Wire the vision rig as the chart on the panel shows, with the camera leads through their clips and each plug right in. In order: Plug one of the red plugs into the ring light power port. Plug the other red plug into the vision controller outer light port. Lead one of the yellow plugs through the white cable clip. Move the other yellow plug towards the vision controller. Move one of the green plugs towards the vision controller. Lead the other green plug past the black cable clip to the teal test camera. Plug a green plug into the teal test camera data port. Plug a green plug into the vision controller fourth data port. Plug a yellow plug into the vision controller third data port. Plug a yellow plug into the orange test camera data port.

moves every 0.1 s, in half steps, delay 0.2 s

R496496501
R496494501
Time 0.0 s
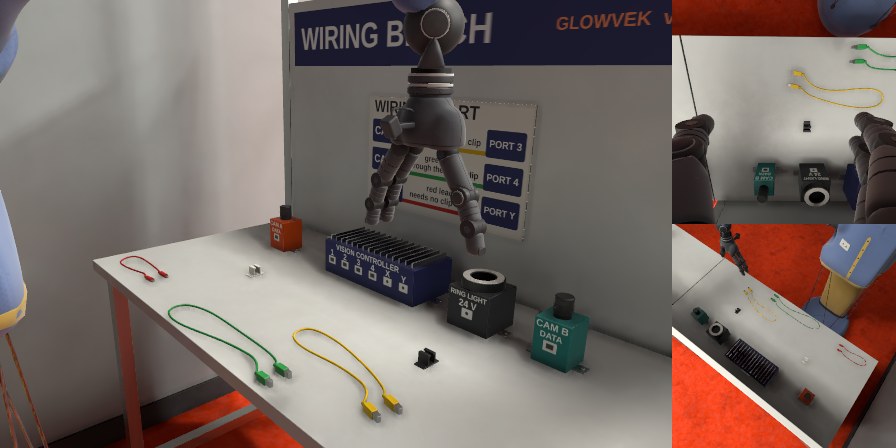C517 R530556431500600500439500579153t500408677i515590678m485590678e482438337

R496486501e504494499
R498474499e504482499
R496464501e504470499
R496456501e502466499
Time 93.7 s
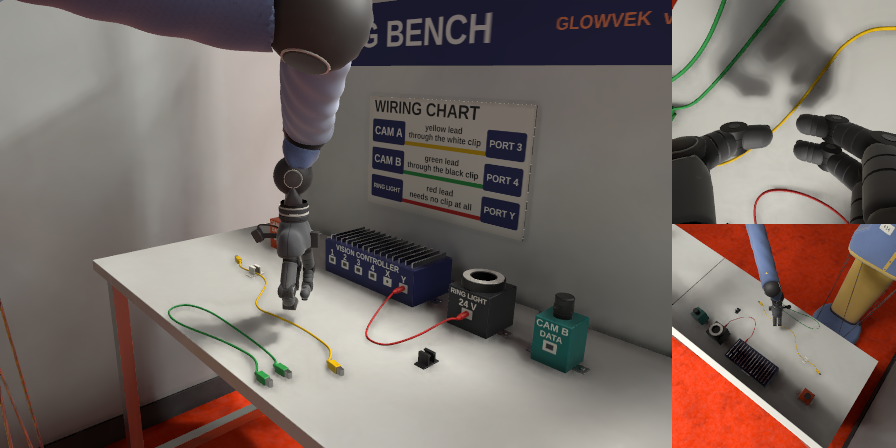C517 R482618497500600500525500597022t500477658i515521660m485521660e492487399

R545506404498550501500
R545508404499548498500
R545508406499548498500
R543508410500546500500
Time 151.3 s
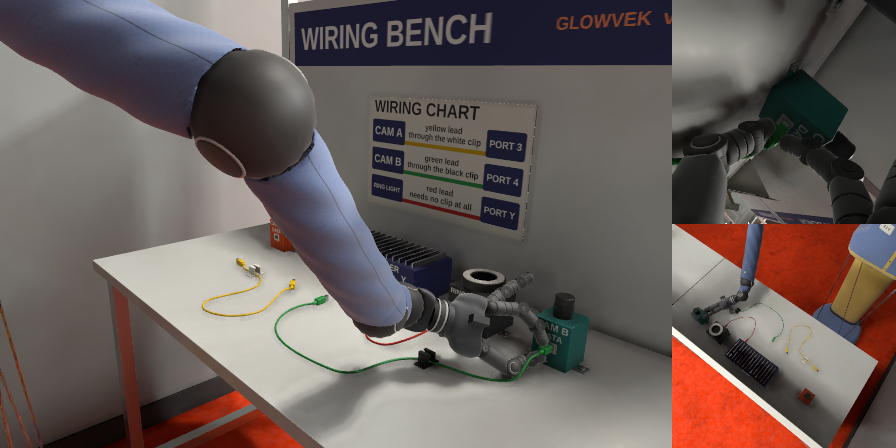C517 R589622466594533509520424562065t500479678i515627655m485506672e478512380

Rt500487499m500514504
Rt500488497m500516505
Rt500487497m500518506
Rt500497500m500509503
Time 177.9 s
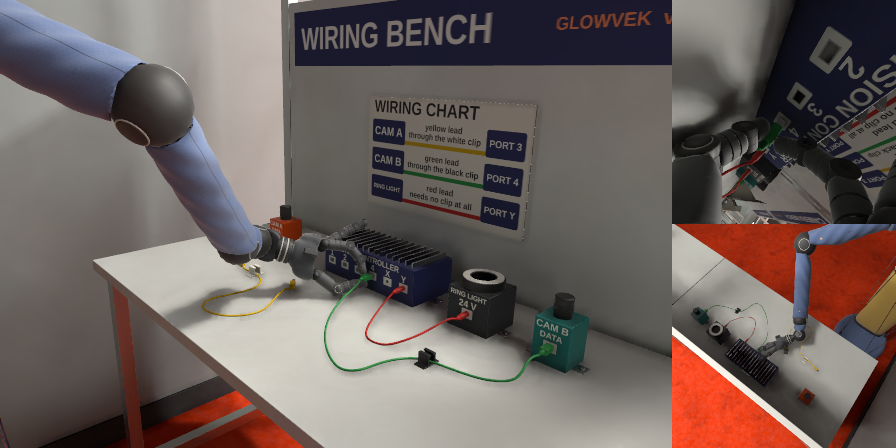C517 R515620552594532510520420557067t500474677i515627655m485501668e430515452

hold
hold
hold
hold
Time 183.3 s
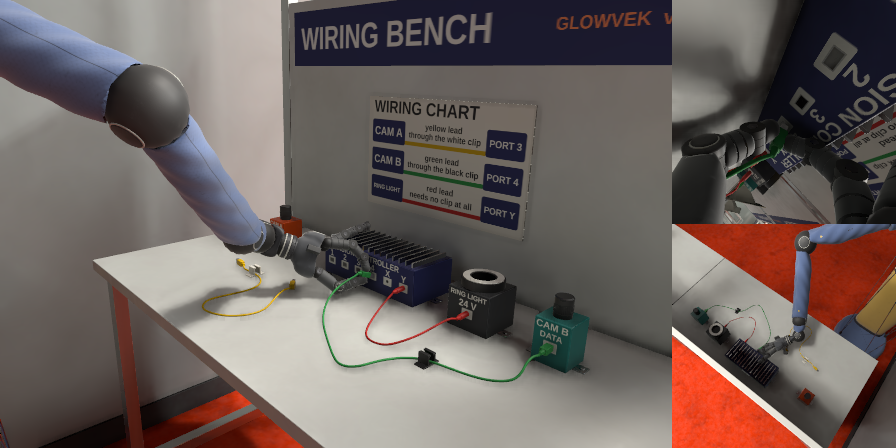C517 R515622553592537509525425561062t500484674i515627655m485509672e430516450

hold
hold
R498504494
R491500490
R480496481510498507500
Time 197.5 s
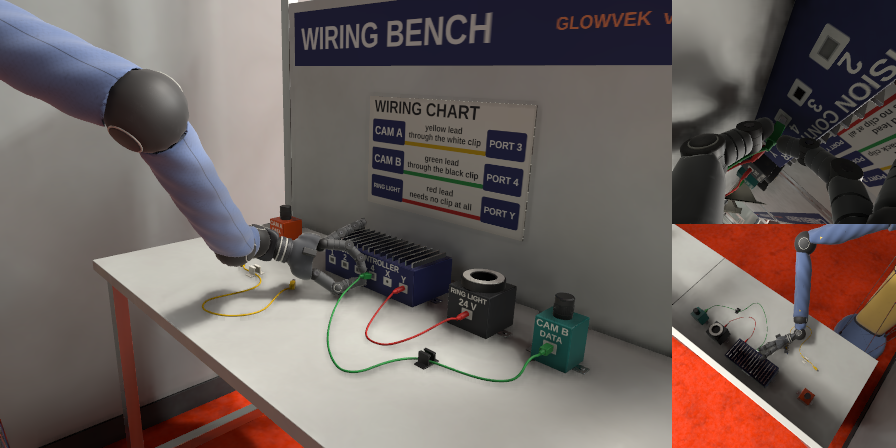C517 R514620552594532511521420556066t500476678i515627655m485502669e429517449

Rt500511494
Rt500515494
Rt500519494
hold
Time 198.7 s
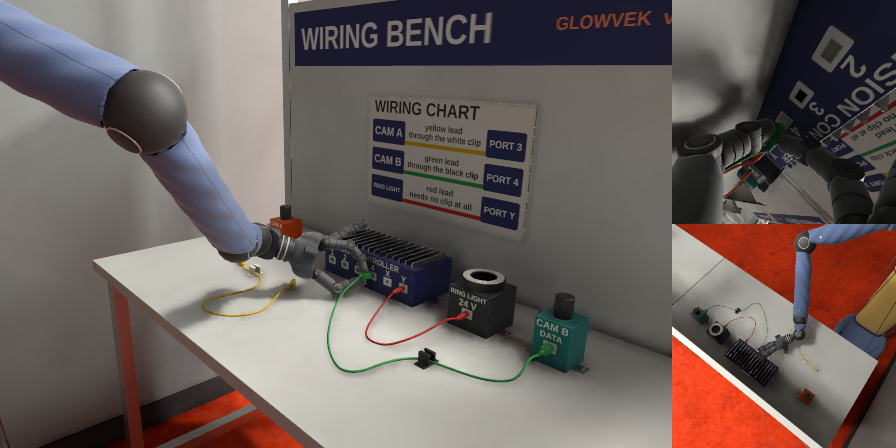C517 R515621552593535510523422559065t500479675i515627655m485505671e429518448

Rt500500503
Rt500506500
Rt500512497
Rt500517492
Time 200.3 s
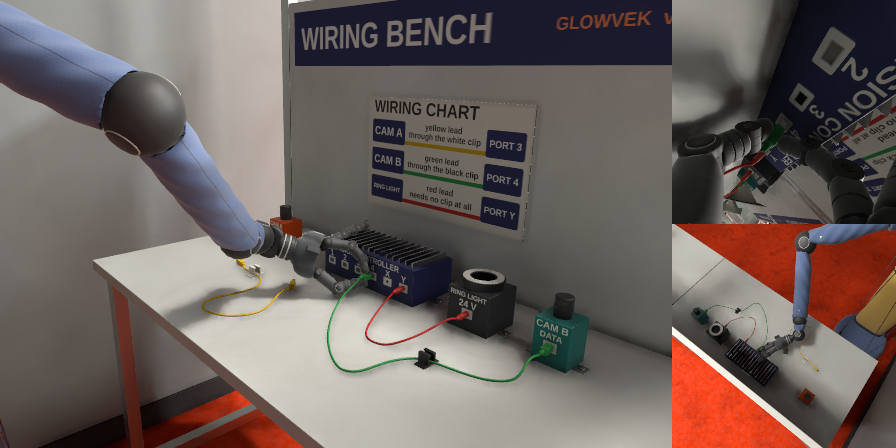C517 R515621553593536509524423559067t500477677i515627655m485505670e428518449

hold
hold
hold
hold
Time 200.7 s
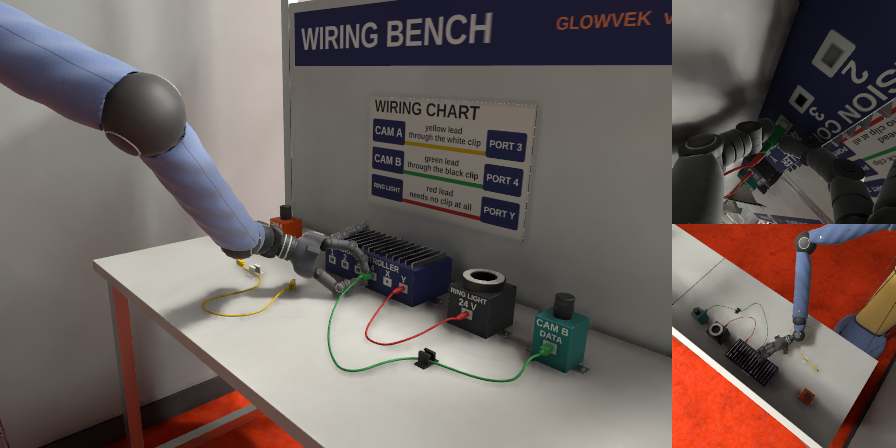C517 R515621553593536509524423559066t500478676i515627655m485505670e428518449

hold
R501498502
R501496502
R501496504
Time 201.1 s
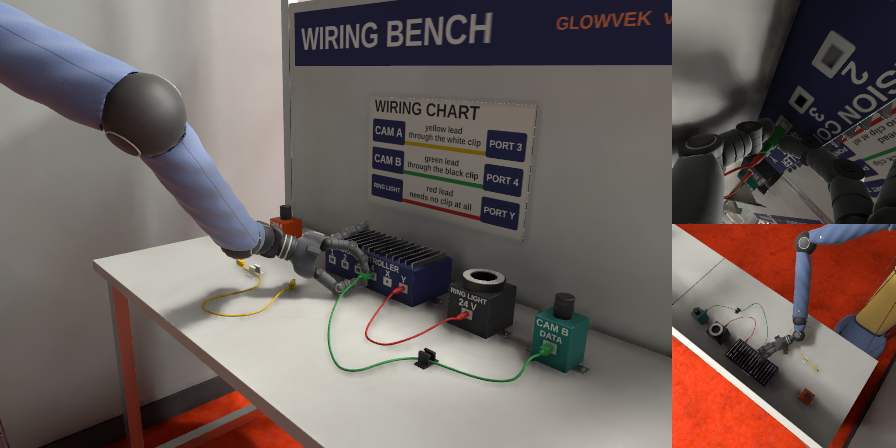C517 R515621553593536509524423559066t500478676i515627655m485505670e428518449

R504498505
hold
hold
hold
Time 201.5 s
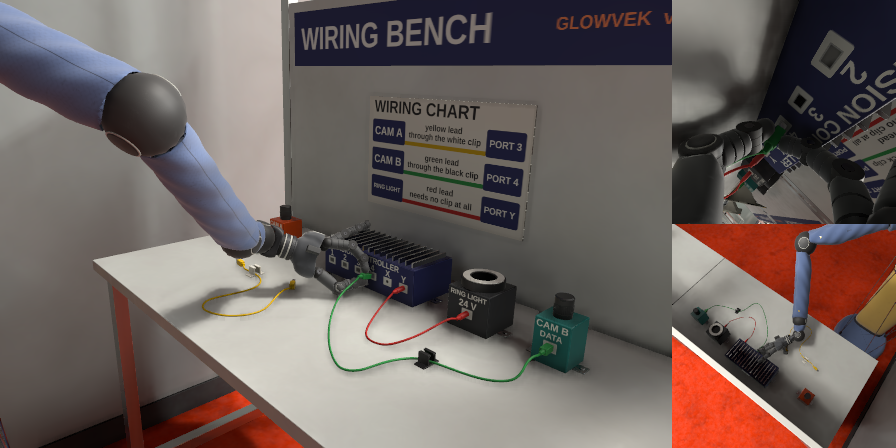C517 R516621553593536509524423559065t500478676i515627655m485505670e428518449

hold
R503498503
hold
R505498503
R506498505
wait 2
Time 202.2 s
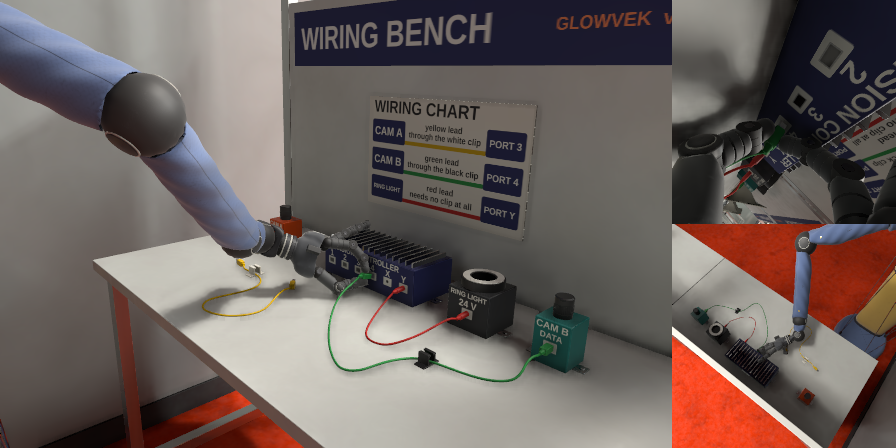C517 R516621553593536509524423559066t500478676i515627655m485505670e428518449

R505500503505494494500
R504500501507488490500e505492509
R502500501503486489500
R502500501497490490500
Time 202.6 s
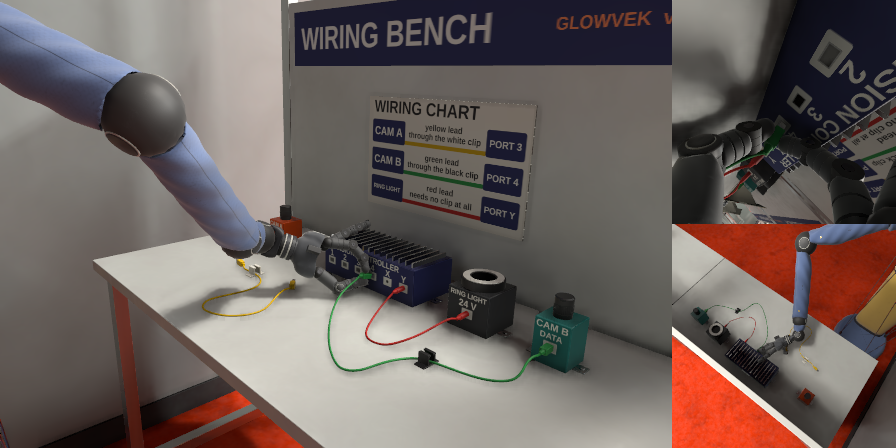C517 R516621553593534512521422558065t500478676i515627655m485504670e429517449

R502496501506496500500
R500494500515502508500
R500494500509506504500
R501496502497506497500
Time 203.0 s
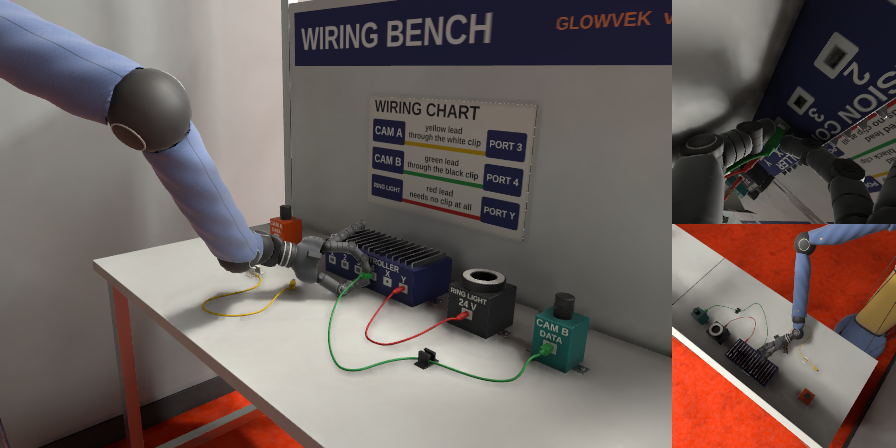C517 R516621553593531518516419557065t500479676i515627655m485505671e429517448

hold
hold
R499496502
hold
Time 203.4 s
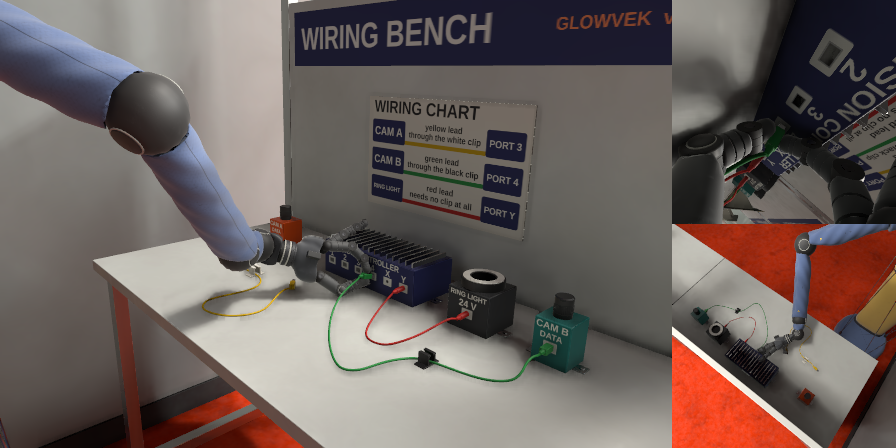C517 R516621553594531515517419556065t500479676i515627655m485505671e429518450

R498496501
hold
hold
R496496501t500492500m500511506
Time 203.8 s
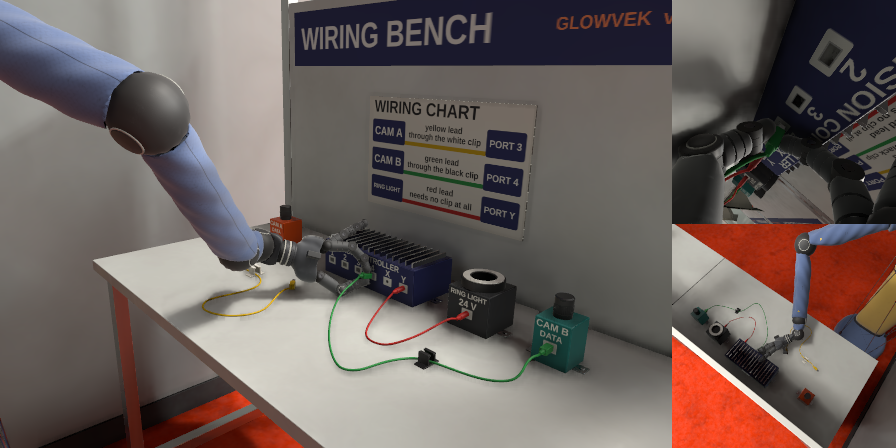C517 R516621553594531515518419556065t500479676i515627655m485505671e429518450

Rt500487500m500516507
R498496501t500485499m500519507
Rt500484499m500518506
Rm500520506
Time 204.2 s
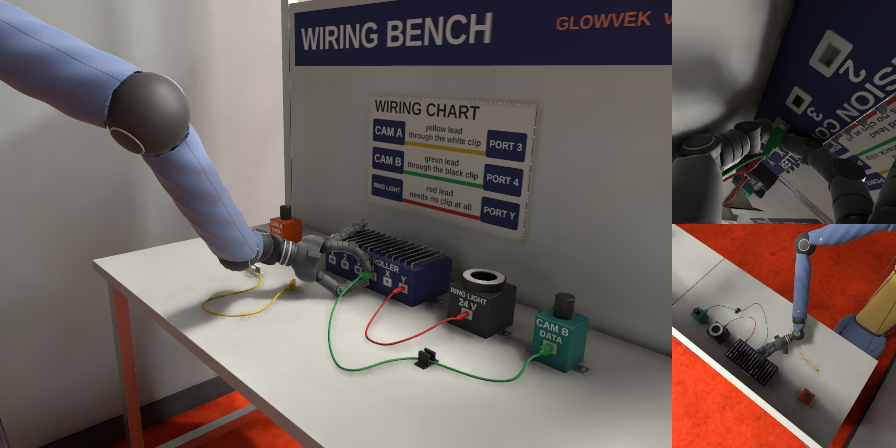C517 R516621554594531515518419556073t500473676i515627655m485510674e429518450

Rt500495501m500520506
Rt500501502
Rt500502501
hold
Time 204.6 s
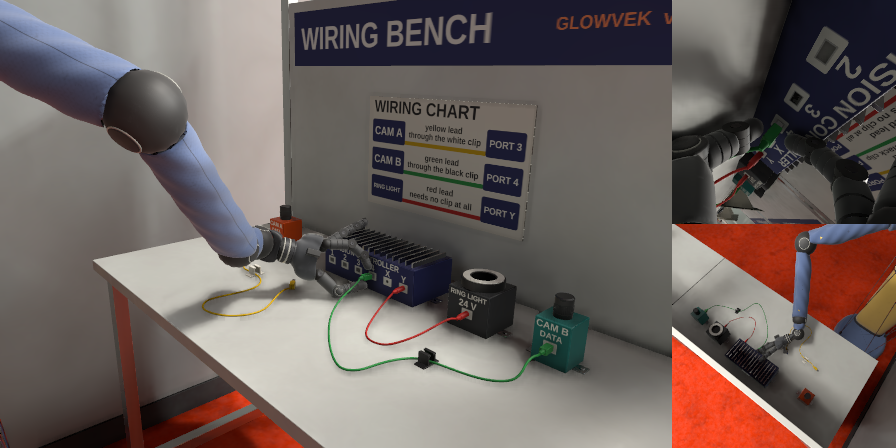C517 R516621553594532514519420556082t500465675i515627655m485513675e429517449

Rm500516505
Rt500499501m500514505
Rm500512505
Rt500499501m500510504
R503500503501500498500m500508504
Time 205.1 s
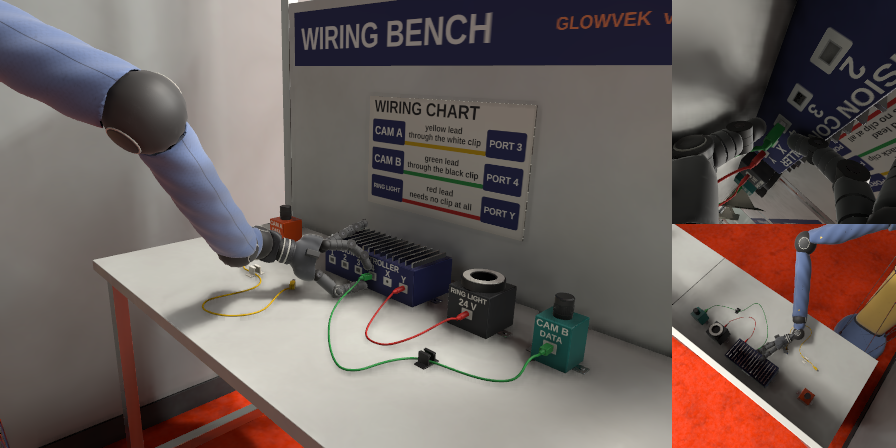C517 R515621553594533514519420557081t500468677i515627655m485515676e429518449

R505500503502502501500m500507503
R504502499502504506500m500505503
R501502496501506510500m500504502
R498502492501504512500t500500501m500503502
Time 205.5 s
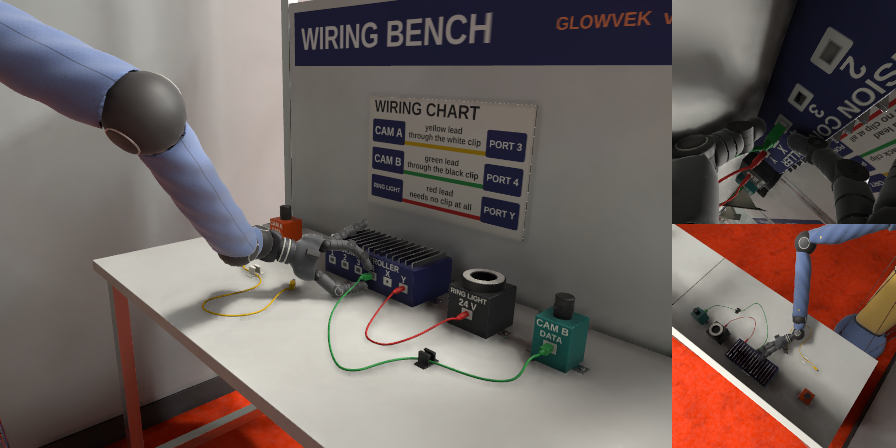C517 R515621552593535513522420556080t500468677i515627655m485514676e428518448

R493500492501504512500m500502501
R490496488502502508500m500500499
R488492489504502505500m500498498
R487492491m500497499
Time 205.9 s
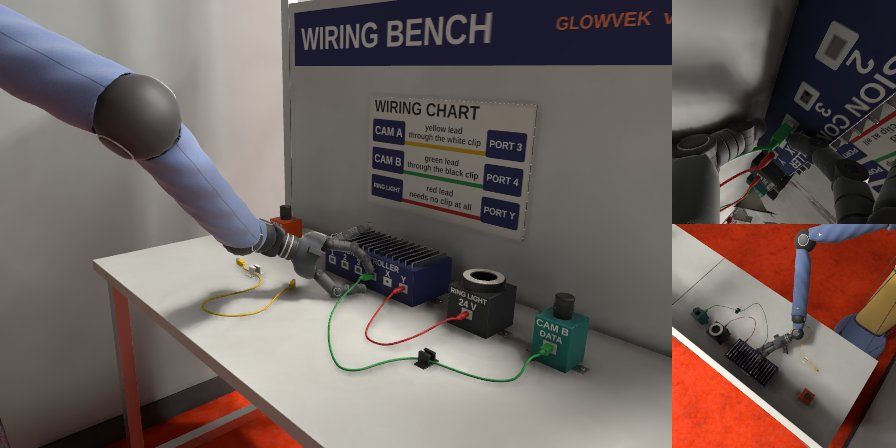C517 R515622551590542510530422555081t500468678i515627655m485516677e427519443

R488494493m500498501e498498494
R492494494e502494499
R495494497m500499501e499498498
Rm500499501
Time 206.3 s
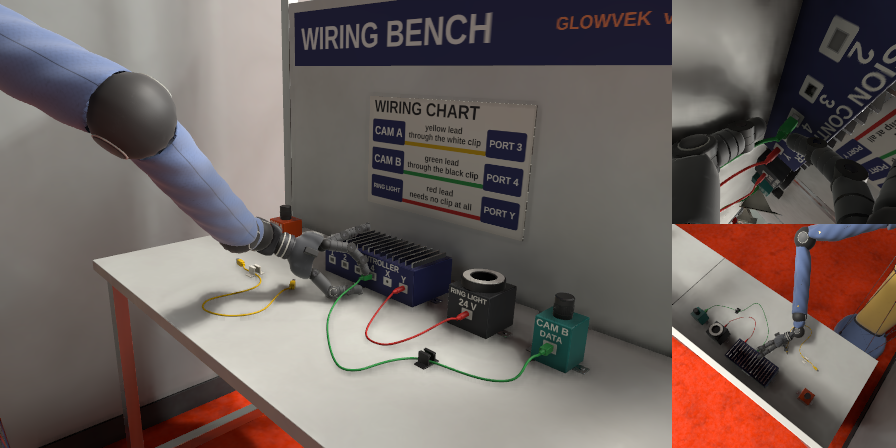C517 R513622549590543510531421553080t500468678i515627655m485514677e427517441

hold
hold
Rt500504499m500493497
Rt500514499m500482492
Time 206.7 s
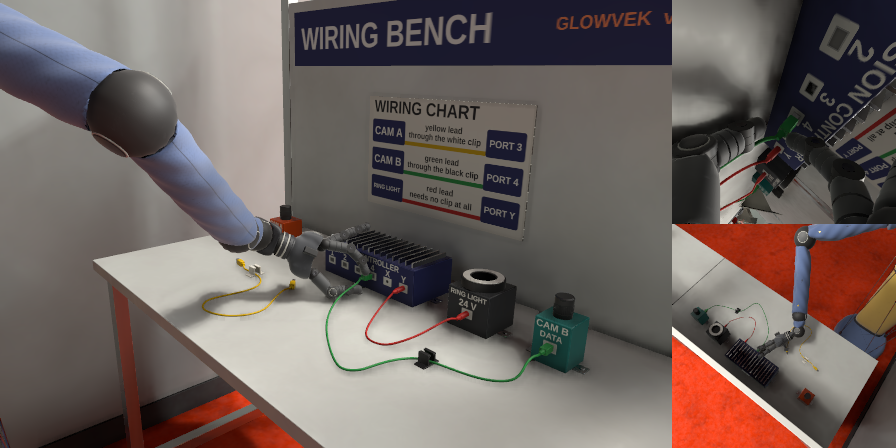C517 R513622549590543510531421553080t500468678i515627655m485513678e427517440

Rt500515499m500481491
Rm500482490
Rm500482490
Rm500482490
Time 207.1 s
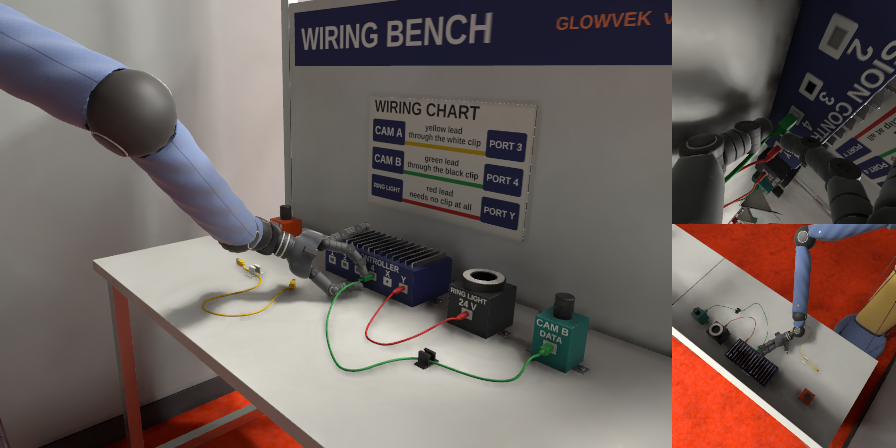C517 R513621548590543510531421553068t500476679i515627655m485506675e427517440

Rt500508498m500482490
Rt500515496
Rt500522493m500483490
Rt500526490
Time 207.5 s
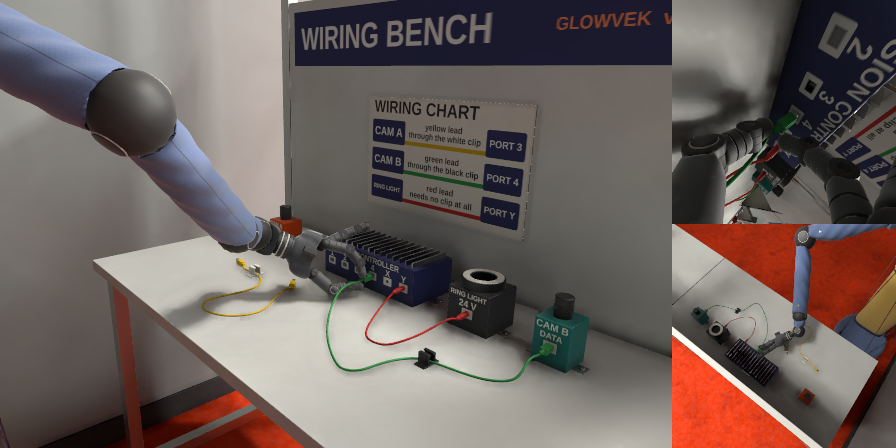C517 R513621548590542510531421553067t500477679i515627655m485504674e427517440

R499498502501498502500t500527488
Rt500528486
R501500504t500527486
hold
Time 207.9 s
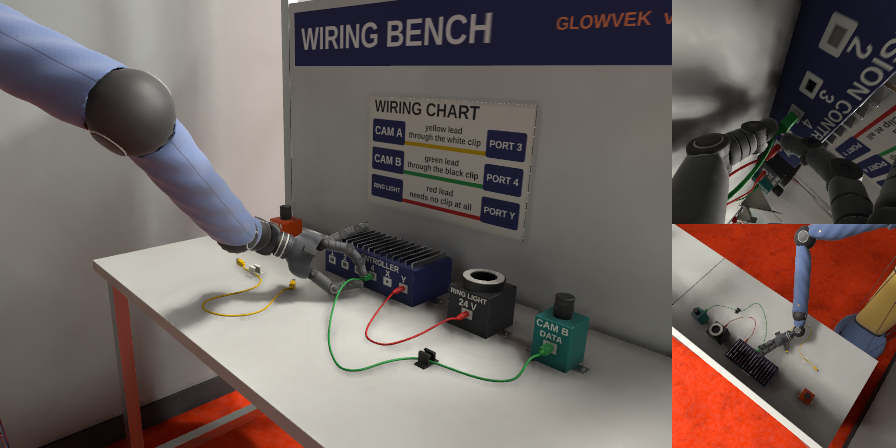C517 R512621548590542511531421553063t500483677i515627655m485508674e427517440

hold
hold
R502498508
R505498509501500502500
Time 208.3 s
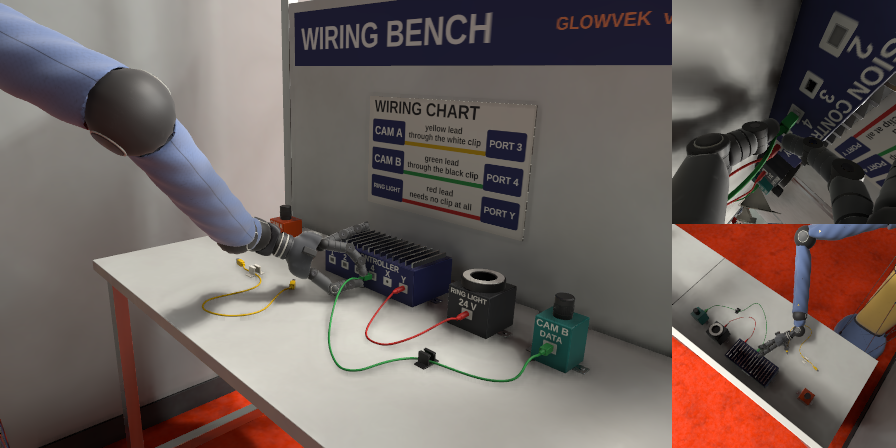C517 R512621548590542511530421553062t500484677i515627655m485508674e427517440

R508498512
R508498514t500501500
R511498518
R514498519t500503499
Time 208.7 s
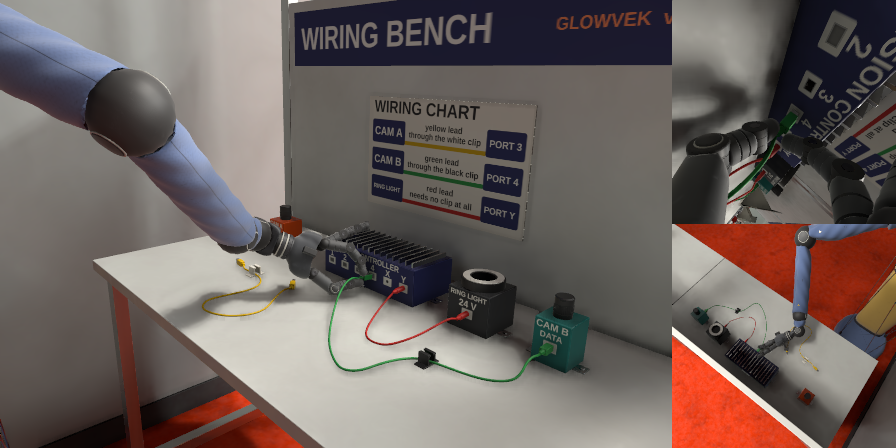C517 R513621548590542510530421553063t500482677i515627655m485507674e427517441

R511498516t500513497
R510498514t500523493
R511498516t500527490
R513498517
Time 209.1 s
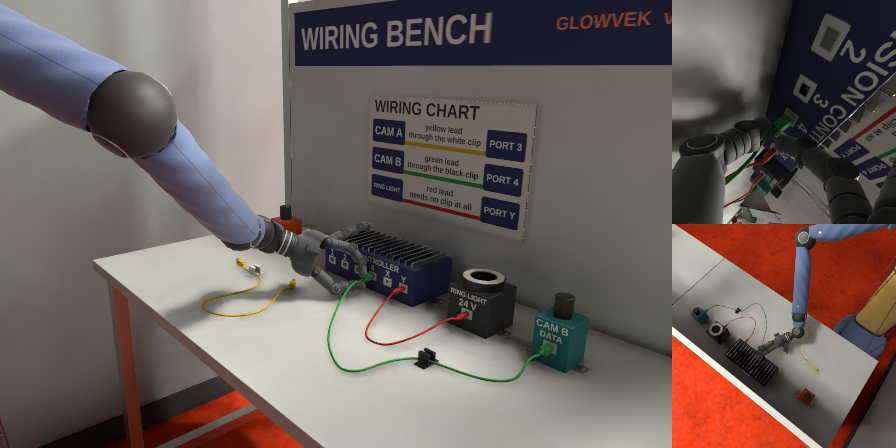C517 R514621550590542510531421553068t500474679i515627655m485500670e427518442

R513498517t500517494
Rt500524491
R509498516t500527489
Rt500528488
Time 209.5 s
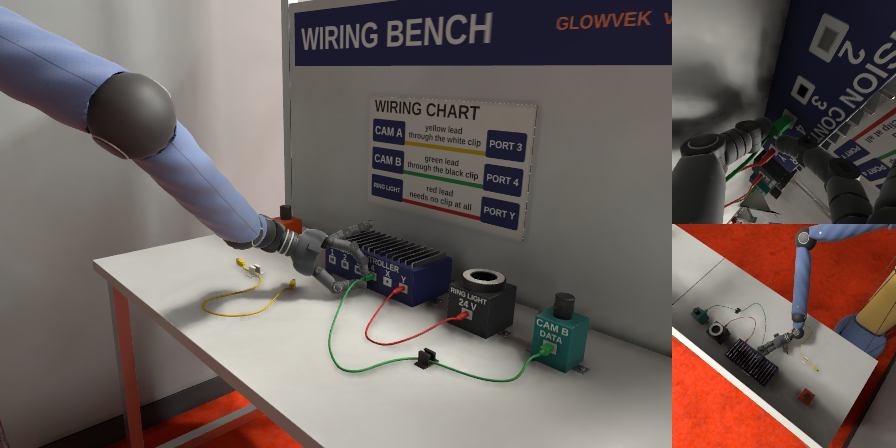C517 R515621551590543510531421553067t500475679i515627655m485502671e427518443

Rt500528488
Rt500528487
hold
hold
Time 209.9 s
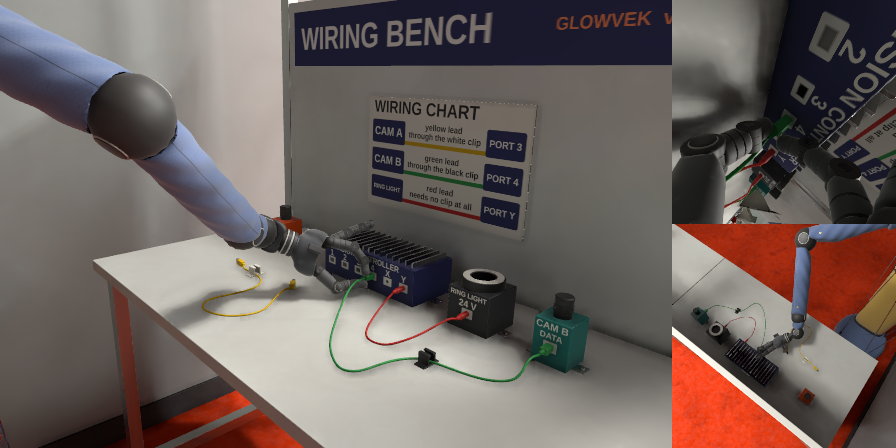C517 R515621551590542510531421553066t500476678i515627655m485502671e427518443

R500496508
R496496501500500500500
R496496499
hold
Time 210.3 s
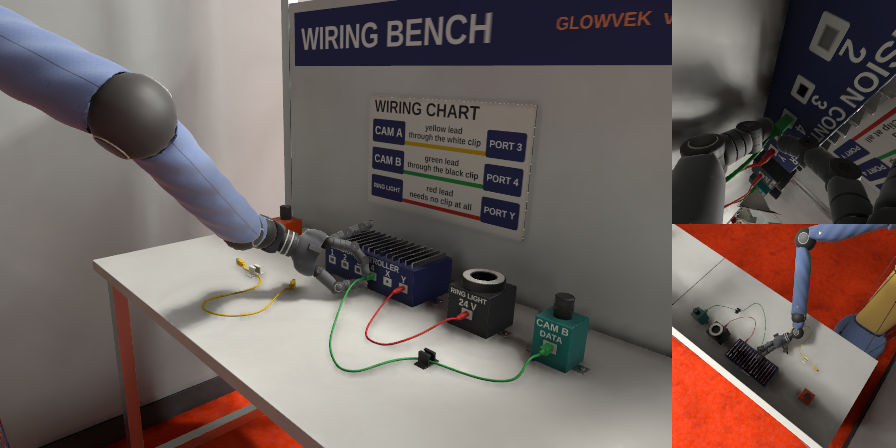C517 R515621551590542510531421553065t500478678i515627655m485504672e427518442

hold
Rt500490500m500510505
Rt500485499m500519507
Rt500486498m500519507
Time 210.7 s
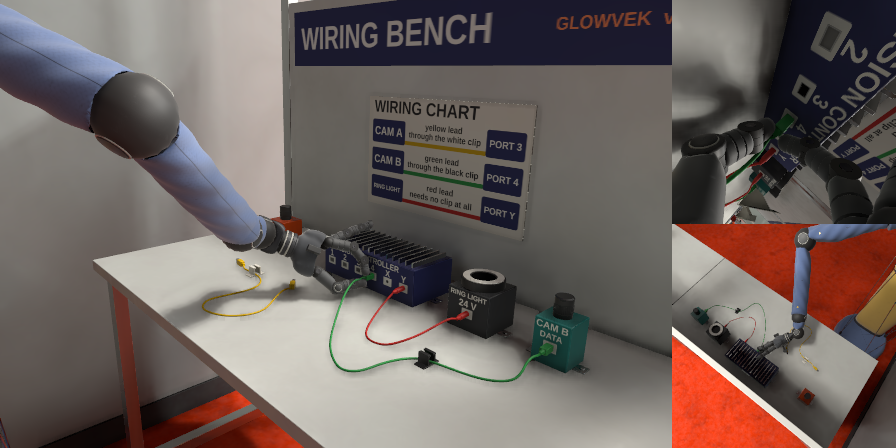C517 R515621550590542510531421553066t500478677i515627655m485505673e427518442

Rt500493500m500511504
Rt500503500m500498500
Rt500506501m500492499
Rt500506500m500491498
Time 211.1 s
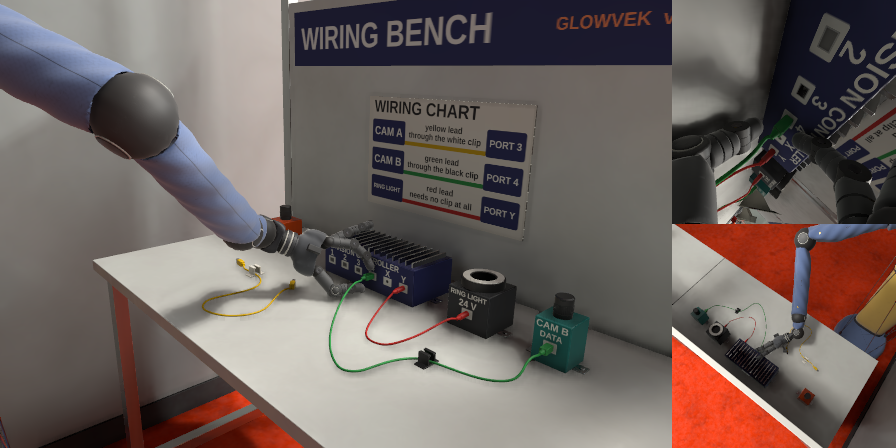C517 R515621551590542510531421553086t500465677i515627655m485520679e427518442

Rm500496499
R498496501t500502500
Rm500501500
hold
hold
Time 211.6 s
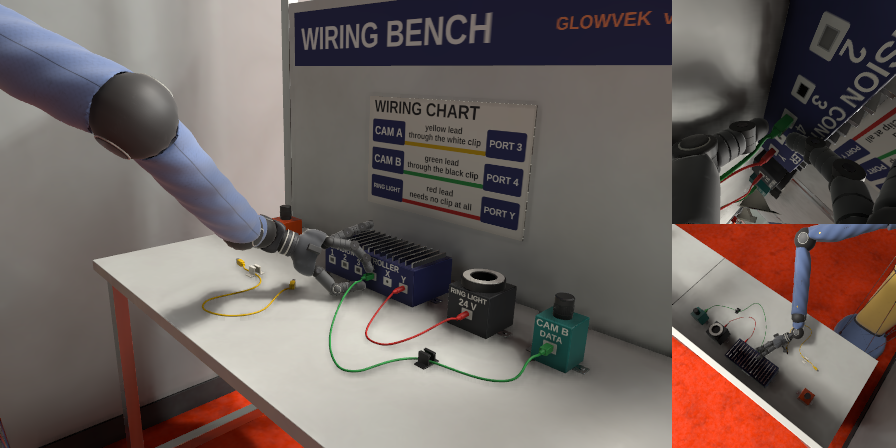C517 R515621551590543510531421553077t500471677i515627655m485514678e427518442

R486490508
R473480516
R464470519e504490501
R461462516
R473474508
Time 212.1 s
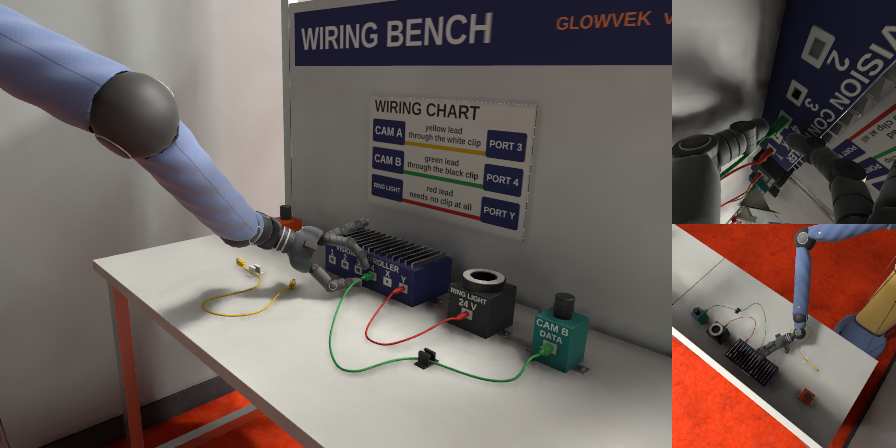C517 R511618553590543510531421553077t500471677i515627655m485514678e428517442

R490490501
hold
hold
hold
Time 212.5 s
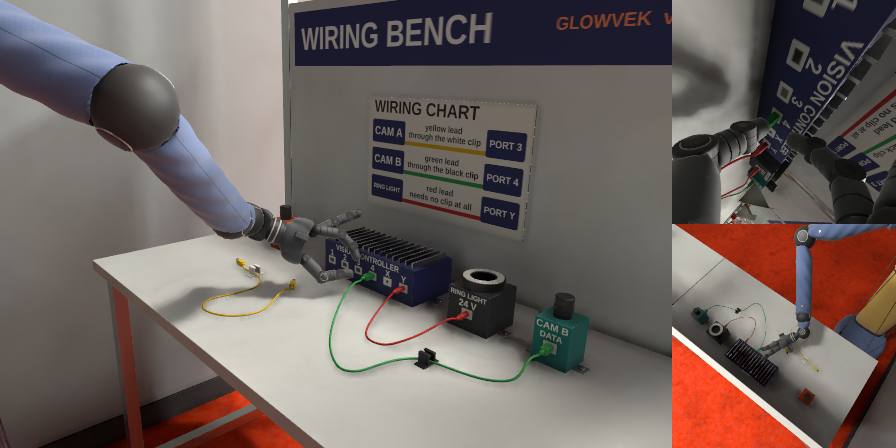C517 R508615554590543510531421553077t500472677i515627655m485514678e428515441

hold
R485494490505496503500
R470494475511492509500
R452494456519488515500
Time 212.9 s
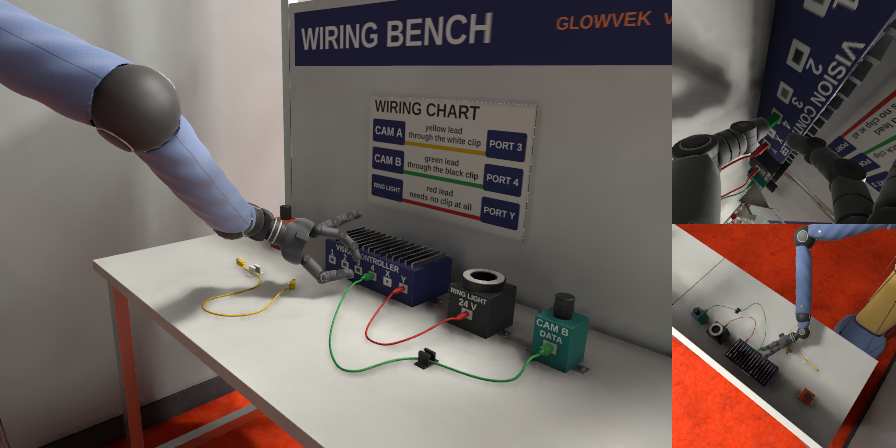C517 R507615553589543511532421553077t500472677i515627655m485514678e428515439

R438496445525484522500e475468393
R432498453534480530500e471454388
R433500472538474539500e470452396
R441504496541472548500e476450417
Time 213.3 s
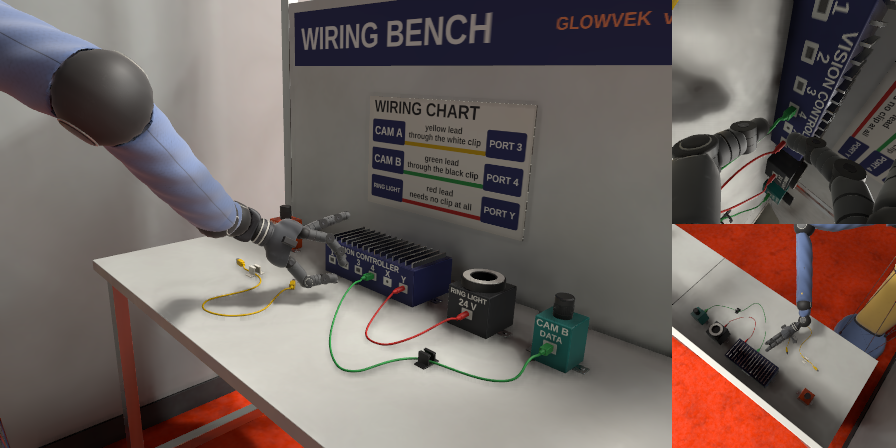C517 R493615544577554533541418539077t500472677i515627655m485514678e423508418

R451506518543470556500e486458446
R456506527541470561500e492470467
R461506524537472562500e497482484
R462506519533472563500
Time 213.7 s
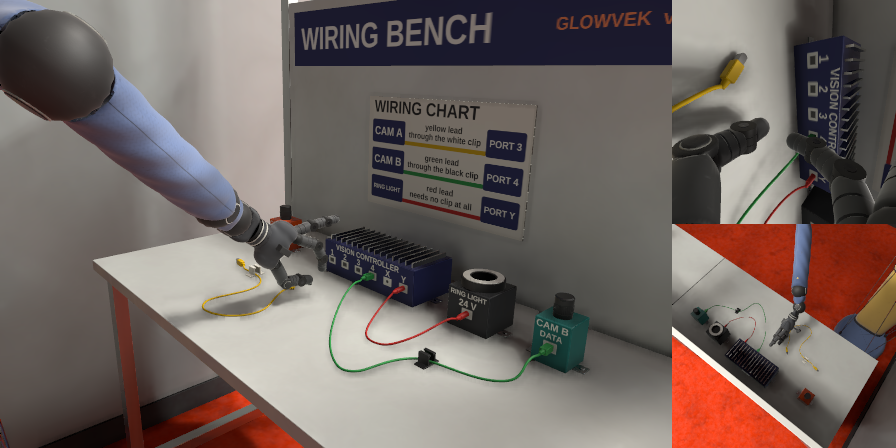C517 R483617548549564560562427527077t500472677i515627655m485514678e419500406

R465508514529472562500
R465510508525472564500
R470508505521476556500
R477506500515480544500
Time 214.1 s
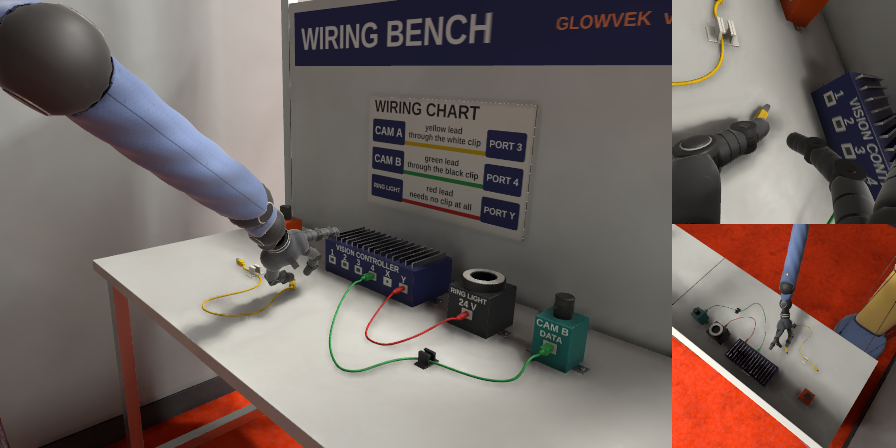C517 R475619551507561579585455528076t500472677i515627655m485514678e420501407

R485504498508486527500
R492498500503494512500
hold
hold
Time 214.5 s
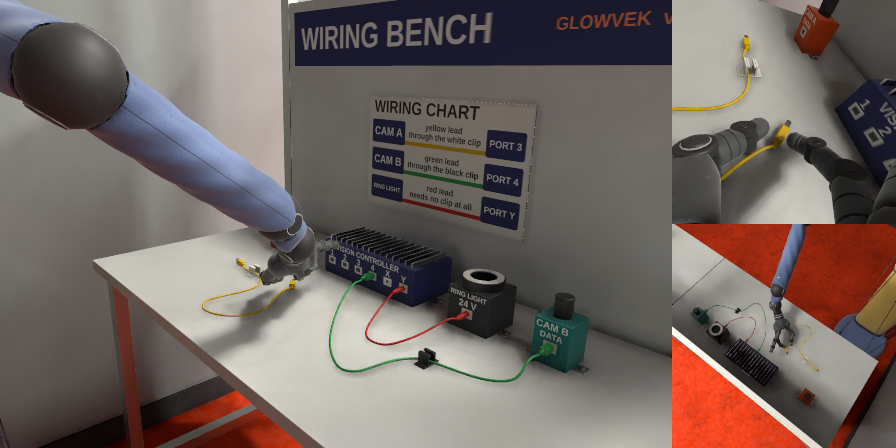C517 R472620551486554583590472534076t500472677i515627655m485514678e421504412

hold
hold
R498498501
R498498501
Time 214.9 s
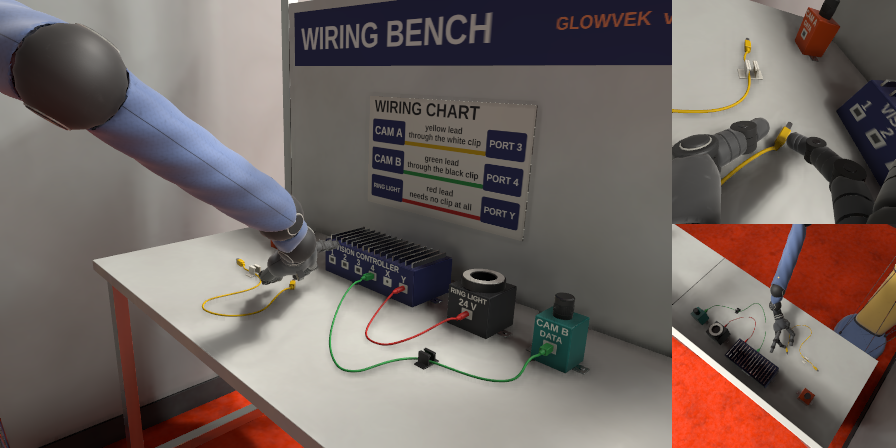C517 R472620551486554583590472534076t500472677i515627655m485514678e421504412

hold
hold
R503508516500496500500
R508518529500494500500
R506522527500494500500e513520546
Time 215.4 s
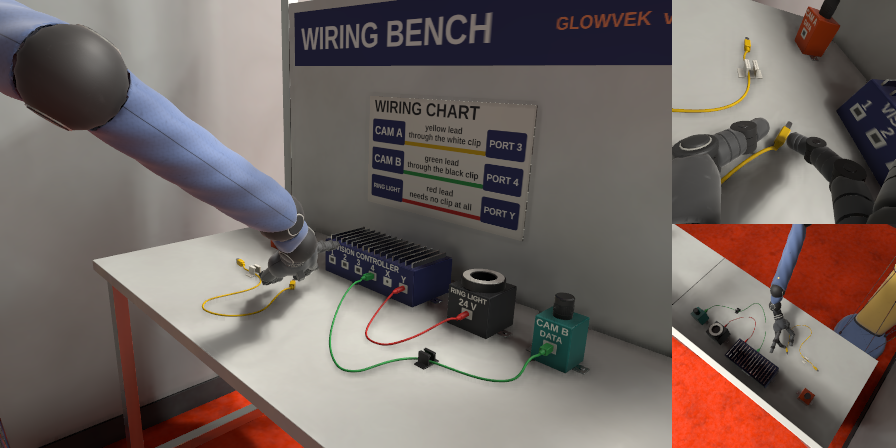C517 R472621552486554583590472534077t500472677i515627655m485514678e422505414

R501520512e510514533
R497514503
R495510497
R497504497
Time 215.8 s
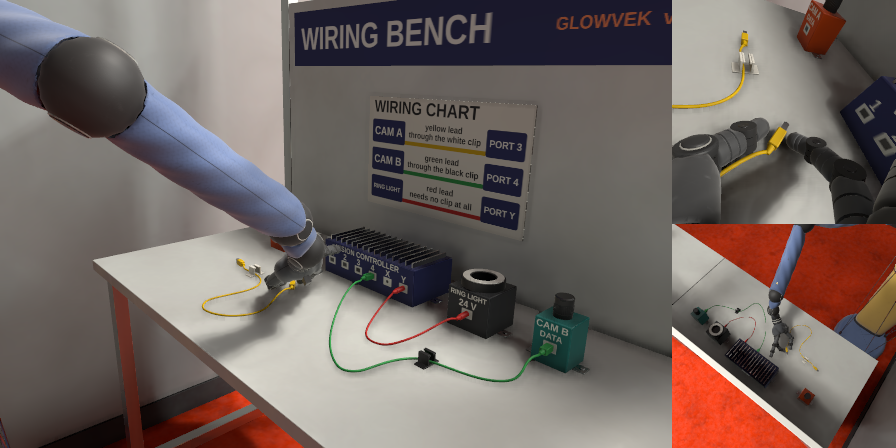C517 R473626556483554582588472537076t500472677i515627655m485514678e424508420

hold
Rt500499500
Rt500498500
hold
